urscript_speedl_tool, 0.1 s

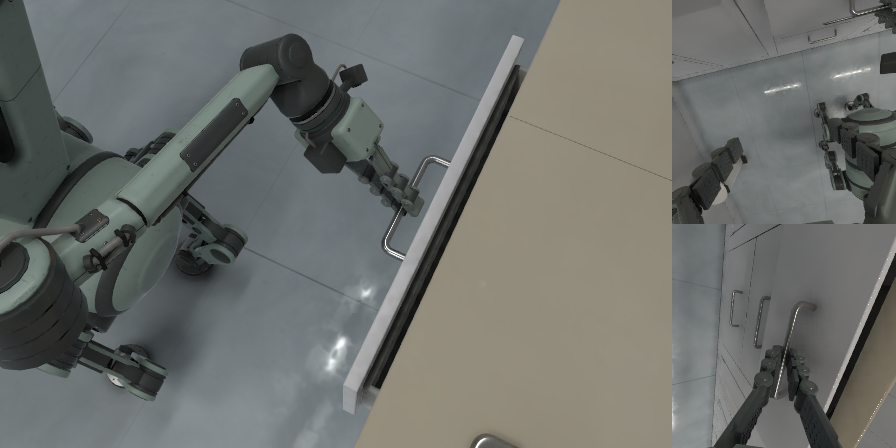R 78 775 364, 59 75 -29, 68 -66 -33, 9. L 45 621 669, 0 100 0, -44 0 -90, 116. Camera 1486, -1 92 40, 100 1 0

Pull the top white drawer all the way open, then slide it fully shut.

speedl(in_tool([-0.002, 0.090, 0.086, -0.16, -0.01, -0.01]), a=5) # right
rq_move(255) # right
speedl(in_tool([0.000, 0.000, 0.000, 0.00, 0.00, 0.00]), a=5) # left
rq_move(0) # left
